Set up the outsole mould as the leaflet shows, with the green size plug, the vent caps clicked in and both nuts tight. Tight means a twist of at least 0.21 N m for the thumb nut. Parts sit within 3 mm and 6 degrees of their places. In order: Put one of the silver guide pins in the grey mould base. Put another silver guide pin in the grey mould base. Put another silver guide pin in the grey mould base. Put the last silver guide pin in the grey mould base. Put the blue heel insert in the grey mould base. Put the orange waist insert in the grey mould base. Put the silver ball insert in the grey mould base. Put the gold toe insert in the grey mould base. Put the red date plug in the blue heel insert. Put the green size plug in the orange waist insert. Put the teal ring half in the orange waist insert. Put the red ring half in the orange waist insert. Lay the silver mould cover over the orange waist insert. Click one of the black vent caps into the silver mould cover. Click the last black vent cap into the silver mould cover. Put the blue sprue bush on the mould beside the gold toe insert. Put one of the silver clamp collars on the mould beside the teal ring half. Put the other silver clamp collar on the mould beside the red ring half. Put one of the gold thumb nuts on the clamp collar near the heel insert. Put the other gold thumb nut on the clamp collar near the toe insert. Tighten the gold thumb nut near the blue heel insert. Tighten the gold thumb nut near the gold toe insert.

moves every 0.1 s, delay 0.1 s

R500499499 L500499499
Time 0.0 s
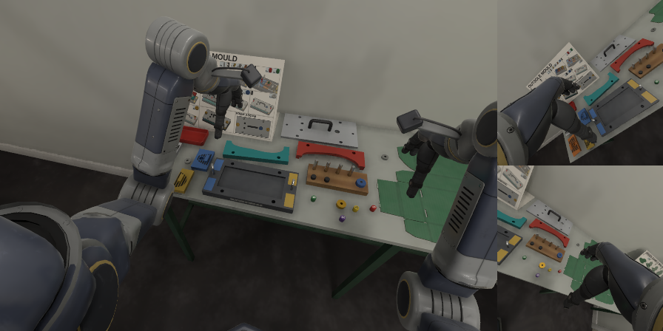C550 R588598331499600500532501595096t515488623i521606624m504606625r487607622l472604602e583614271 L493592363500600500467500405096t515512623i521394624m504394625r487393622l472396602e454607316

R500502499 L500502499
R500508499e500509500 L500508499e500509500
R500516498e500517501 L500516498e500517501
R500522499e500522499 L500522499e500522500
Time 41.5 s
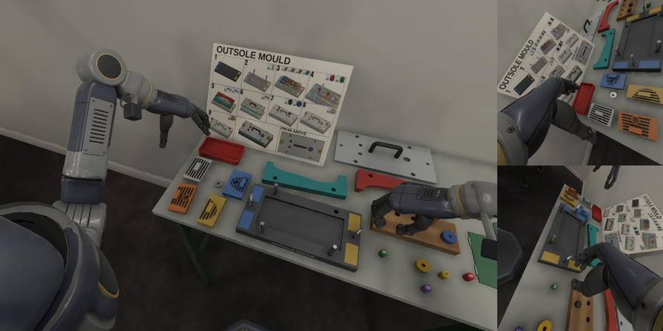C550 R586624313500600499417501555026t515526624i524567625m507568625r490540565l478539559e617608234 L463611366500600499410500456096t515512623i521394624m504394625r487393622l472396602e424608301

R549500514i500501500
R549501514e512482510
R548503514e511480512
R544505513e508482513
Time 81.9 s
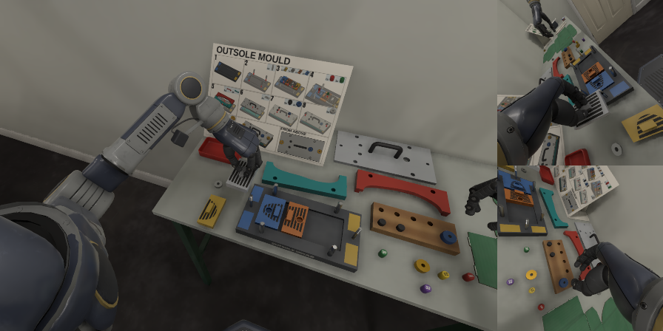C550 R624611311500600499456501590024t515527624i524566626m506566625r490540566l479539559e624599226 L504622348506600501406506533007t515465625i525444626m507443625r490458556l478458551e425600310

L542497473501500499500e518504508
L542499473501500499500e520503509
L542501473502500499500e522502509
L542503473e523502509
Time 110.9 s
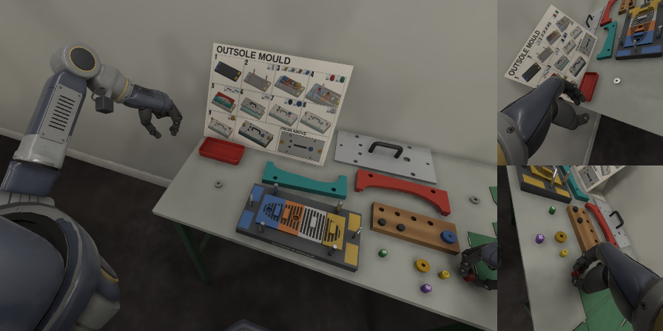C550 R633646293500600499456501590010t515532625i524558626m507557626r490540566l479539560e607616210 L449611371500600500410500456024t515473625i523434625m507434625r490460566l479461559e407594296

Rt500506498i499497498m499499498r500500499l500500499
Rt501510497i499496498m500497498r500500497l501500497
Rt501508497i499496498m500497498
Rt501506499m500497500r500500497l501501497
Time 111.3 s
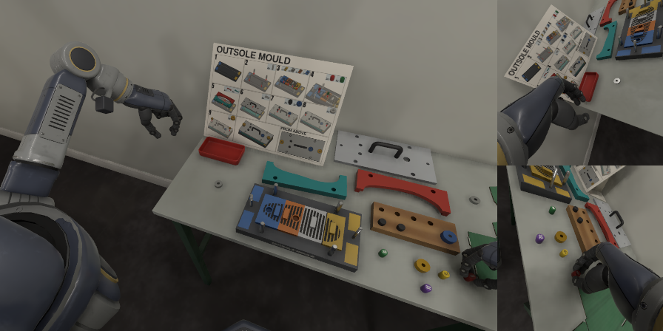C550 R633646293500600499456501590009t515533624i524557626m506557625r490540564l479539558e607616210 L449611371500600500410500456024t515473625i523434625m507434625r490460566l479461559e407594296

Rm500497499r500500497l501500497
hold
Rt501507498r500500497l500500498
Rr500501498
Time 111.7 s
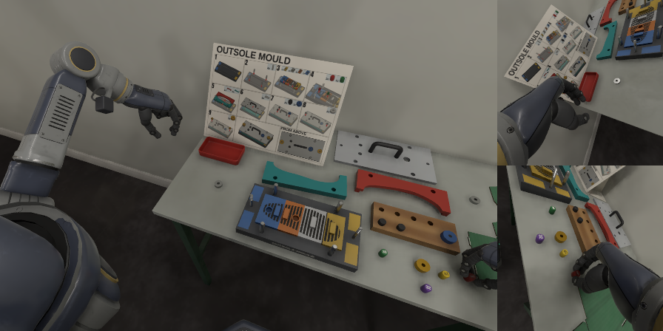C550 R633646293500600499456501590009t515533625i524557625m506556625r490540561l479539555e607616210 L449611371500600500410500456024t515473625i523434625m507434625r490460566l479461559e407594296

Rl500501499
Ri499495499r500501499l500501499
Rt501508498r499501499
Rl500501499
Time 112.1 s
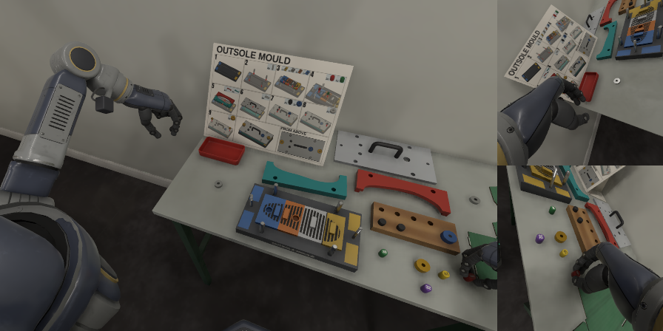C550 R633646293500600499456501590009t515533624i524557626m506557625r490541559l479540553e607616210 L449611371500600500410500456024t515473625i523434625m507434625r490460566l479461559e407594296

R499499500r500501499l500501499
Rr500501498
hold
R500500499
Rr500501499l500500499
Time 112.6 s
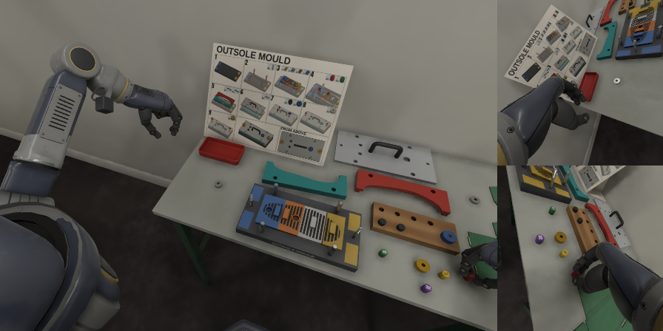C550 R632646293500600499456501590009t515533624i524557626m506557625r490542557l478541552e607616210 L449611371500600500410500456024t515473625i523434625m507434625r490460566l479461559e407594296

R500496499t501509498m500497499
R499489499i499494498
R492480502501502500500
R481474506500504500500
R469473510500505500500e501500502
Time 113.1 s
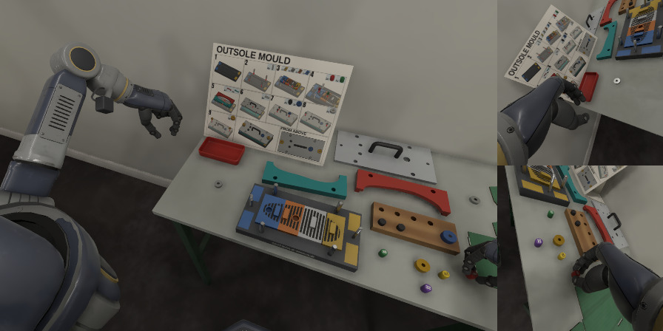C550 R631641294500600500457500590008t515533625i524557626m507557625r490543556l478541551e608615211 L449611371500600500410500456024t515473625i523434625m507434625r490460566l479461559e407594296

R460476513500506500500e498503503
R455481514500507501500e494506507
R453485516500508501500e493507510
R452488516500508500500e494507513
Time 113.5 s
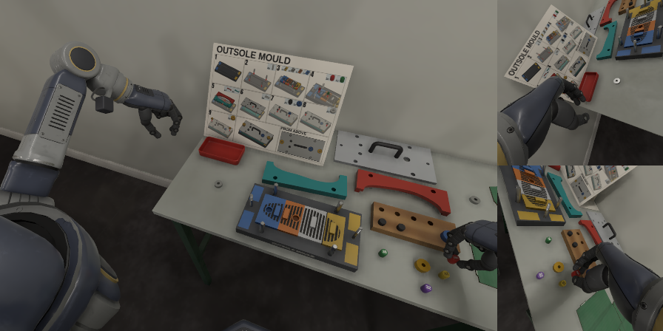C550 R615631299500600499465501594008t515534625i524557626m507557625r490543556l478541551e607617212 L449611371500600500410500456024t515473625i523434625m507434625r490460566l479461559e407594296

R451490516500508500500e496506516
R451491516501508501500e498505519
R451492517501508501500e499503523
R451494517500508500500
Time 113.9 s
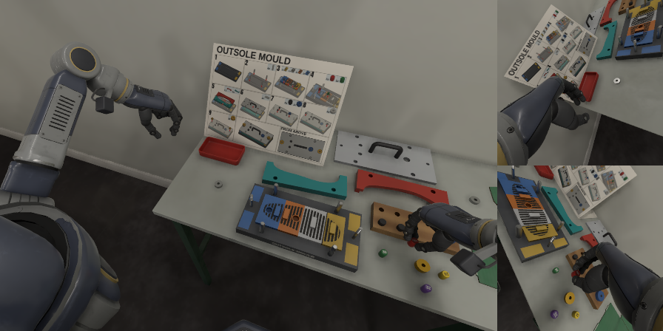C550 R593626306499600500477500597008t515534625i524557626m507557625r490543556l478541551e605619219 L449611371500600500410500456024t515473625i523434625m507434625r490460566l479461559e407594296

R451495516500508500500
R451497516500509500500
R451498516500509500500
R451499516501508501500e495494544
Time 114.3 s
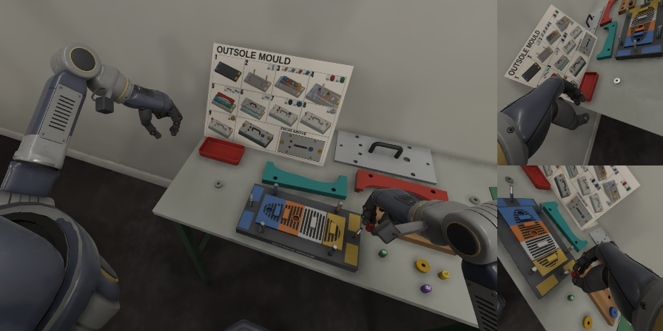C550 R571624313500600499489501599008t515534625i524557626m507557625r490543556l478541551e604620233 L449611371500600500410500456024t515473625i523434625m507434625r490460566l479461559e407594296

R451500516501508501500e492493545
R451502517500508500500e485492547
R451503517500508500500e478491546
R451505517501508501500e474491542
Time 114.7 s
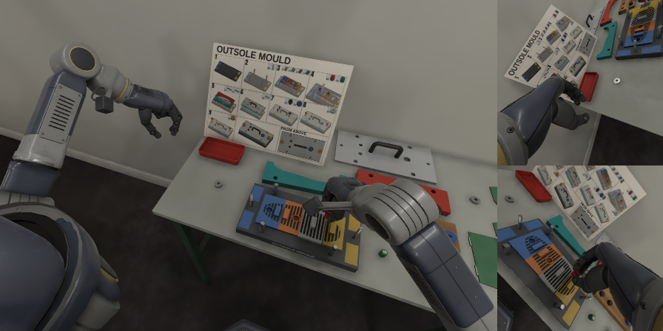C550 R549624321500600499502501600008t515534625i524557626m507557625r490543556l478541551e600616254 L449611370500600500410500456024t515473625i523434625m507434625r490460566l479461559e407594296

R452508516501508501500e471492538
R456511515501508500500e470493532
R461514513501507500500e471495523
R470517509500505501500e478498513
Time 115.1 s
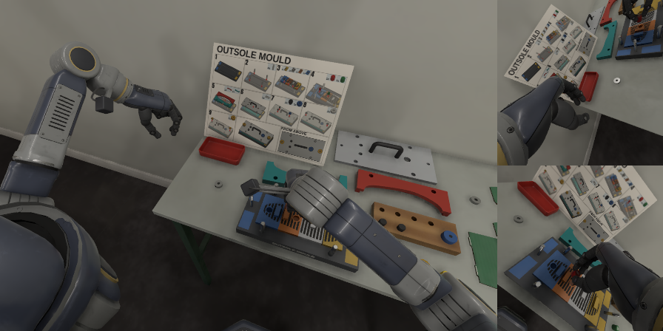C550 R528628328500600500515500599008t515534625i524557626m507557625r490543556l478541551e587613270 L449611370500600500410500456024t515473625i523434625m507434625r490460566l479461559e407594296

R483517504
R493512501501501500500
hold
R500501499
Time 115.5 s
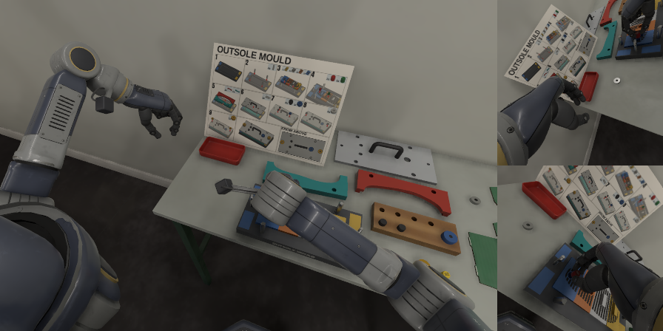C550 R519635331499600500520500598008t515534625i524557626m507557625r490543556l478541551e581613273 L449611370500600500410500456024t515473625i523434625m507434625r490460566l479461559e407594296

R501500499
hold
hold
hold
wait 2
